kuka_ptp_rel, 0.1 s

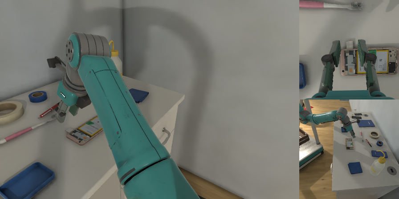R joints -19 28 86 13 -87 156, 976 284 69, 36 36 -86, 71 -71 0, 33. Camera 491 175 382, 84 -23 -49, -24 -97 6

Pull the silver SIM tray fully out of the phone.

PTP_REL {A1 0.25, A2 -0.16, A3 1.59, A4 -0.08, A5 -1.83, A6 0.09}
GRIP(72.7)
